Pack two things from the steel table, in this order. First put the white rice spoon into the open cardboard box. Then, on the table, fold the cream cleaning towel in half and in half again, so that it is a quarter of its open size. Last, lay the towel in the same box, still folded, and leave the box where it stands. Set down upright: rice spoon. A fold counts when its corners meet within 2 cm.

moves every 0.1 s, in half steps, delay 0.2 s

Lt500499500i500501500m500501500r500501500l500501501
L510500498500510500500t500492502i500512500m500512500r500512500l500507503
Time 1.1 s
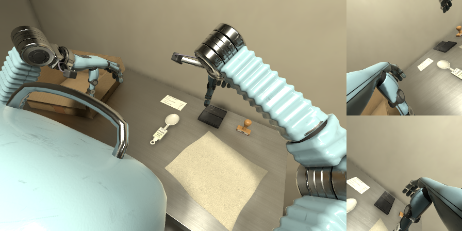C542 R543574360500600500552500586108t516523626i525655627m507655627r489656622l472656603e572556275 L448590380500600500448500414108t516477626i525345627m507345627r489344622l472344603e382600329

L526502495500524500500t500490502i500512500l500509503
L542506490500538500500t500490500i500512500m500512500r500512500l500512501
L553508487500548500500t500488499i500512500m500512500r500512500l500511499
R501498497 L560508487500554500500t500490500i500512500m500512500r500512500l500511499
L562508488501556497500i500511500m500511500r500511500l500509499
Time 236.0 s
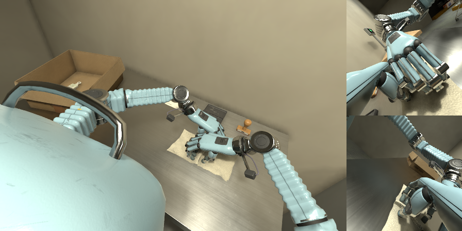C542 R539637337498600501410498544024t516570626i525611627m506611627r489610623l473613607e586601251 L550637355501600500410501544023t516429626i525390627m506390627r489390623l472388607e448590350

Rt501501498 L498508501t501501498
R502508499 Lt500503499
Rt499497502 Lt499505502i500498501m500499501
Rt499496503i501501501 Lt499501503
Lt500500499i501499501
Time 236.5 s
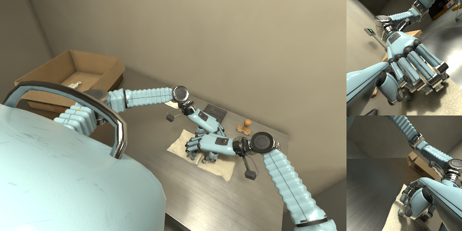C542 R539637337498600501410497544026t517569624i525611626m506611627r488612623l473614607e586602251 L550637356502600499410502544027t517433625i525389626m506389627r489388623l473385607e448591350

Rt500497498i500501501 Lt501499497i500501500
R502510499t501501497i500499500
Rt500504498r500497500l500497500 Lt500499500r500503500l500504500
Rt500503500i499498500r500495500l500495500 Lt499500500i500502500m500501500r500505500l500506500
R502508499t500503500i499496500m500499500 L499510503t499497500i500504500m500502500
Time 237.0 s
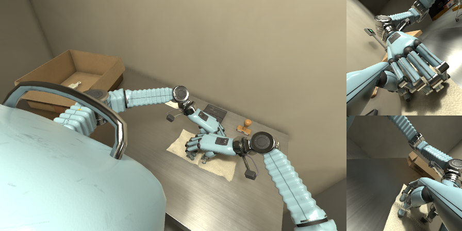C542 R539637337498600501410497544025t517570626i525612627m506611627r488612623l473614607e586602251 L550637355502600499410502544025t517429626i525388627m506388627r489388623l473385607e448591350

R502508499t500505500i499495500m500498500 Lt500494500i500505500m500503500
R502510499m500497500r500498500 Li499505500m500503500r500502500l500501500
Rt500504501i500497500l500499500 Lt500496500m500503500r500503500l500502500
Rl500498500 Lt500497501i500503500l500503500
Rt500501499i500498500m500499500r500499500 Lm500502500
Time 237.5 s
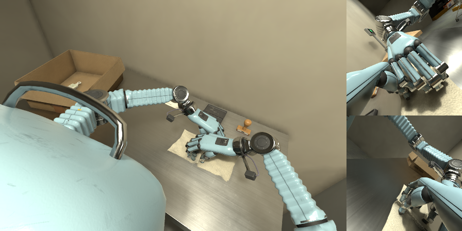C542 R539637337498600502410497544015t517577625i524608626m506609627r489607623l473610607e586602251 L550637356502600499410502544016t517425626i524393626m506392627r489394623l473391607e448591350

R500510500t500503498i500493500m500494500r500495500l500495500 Lt500498499i500502500m500502500r500502499
Rt500504498r500494500l500494500 Lt500494497i500507500m500507500r500507499l500506500
hold
hold
Rm500499500r500499500 L498508501r500502500
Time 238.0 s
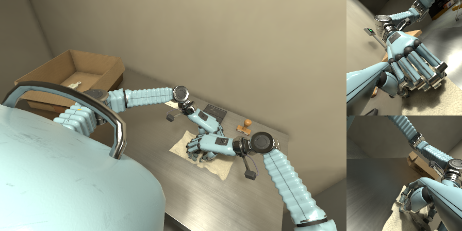C542 R539637337498600501410498544005t516581625i525602626m506603627r489601623l473603607e586602251 L550637356501600499410502544005t517419625i525398626m506397627r489400622l473397607e448590350

Ll500501500
R502510499t500503499r500499500
Lt500497499
hold
Rm500498499 L499510503
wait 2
Rm500499500
R499498498 L496498502
R497478499499500498500 L496476502
R495454502 L497452503
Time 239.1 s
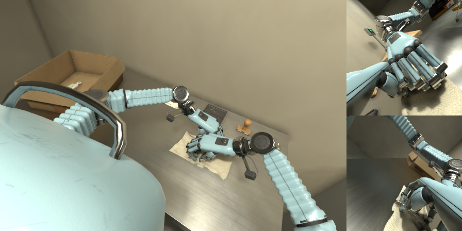C542 R539637337498600502410497544004t516582625i525602626m506602627r489599623l473602607e586602251 L550637355502600499410502544004t517419625i525399627m506399627r489402622l473400607e448591350

R495438502499500498500i500498500m500499500r500499500l500499500 L494436501i499503499
R493436503 L492436501501500502500
R487436506499500498500 L489436505
R478438510 L481438511e488462503
R467442514 L467442514
